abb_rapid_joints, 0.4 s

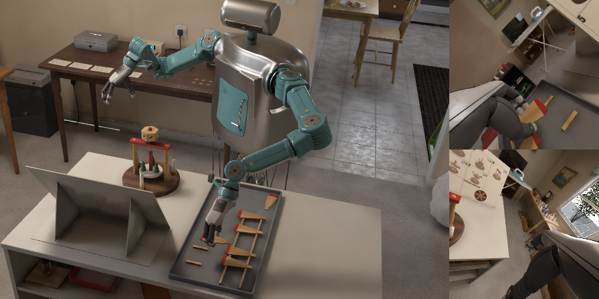R joints 42 44 -16 121 43 -102 33, 484 -295 230, 0 0 -100, 100 0 0, 96, tips 15 -12 123, 21 106 124, 4 106 125. L joints 93 71 -112 93 45 -50 77, 526 495 95, 3 4 -100, -86 -52 -5, 27, tips 15 -25 124, 21 -68 126, 4 -65 125. Torso joints 354. Base. Camera 1205 1465 1157, -50 -69 -53, -83 56 6
T_ROB_R: MoveAbsJ [41.6,44.0,-16.1,121.4,42.7,-101.6,32.9], vmax, fine, tool0;
T_ROB_R: g_MoveTo 96.0;
T_ROB_R: Set_thumb [15.0,-11.9,123.1];
T_ROB_R: Set_index [21.2,105.6,124.3];
T_ROB_R: Set_middle [4.0,106.2,125.3];
T_ROB_L: MoveAbsJ [93.4,70.8,-112.2,92.7,44.9,-49.5,77.3], vmax, fine, tool0;
T_ROB_L: g_MoveTo 26.9;
T_ROB_L: Set_thumb [14.7,-24.9,124.3];
T_ROB_L: Set_index [21.2,-68.5,125.7];
T_ROB_L: Set_middle [4.2,-65.2,124.8];
Set_torso [354.1];
Set_base [0.0,0.0,0.0];

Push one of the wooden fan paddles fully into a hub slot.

T_ROB_R: MoveAbsJ [41.5,44.0,-16.1,121.4,42.7,-101.5,32.8], vmax, fine, tool0;
T_ROB_L: MoveAbsJ [95.6,69.5,-108.7,109.5,39.3,-60.8,82.4], vmax, fine, tool0;
T_ROB_L: g_MoveTo 12.1;
T_ROB_L: Set_thumb [16.1,-34.9,122.3];
T_ROB_L: Set_index [20.8,-62.2,124.2];
T_ROB_L: Set_middle [4.3,-63.2,124.0];
Set_base [0.1,0.0,0.0];
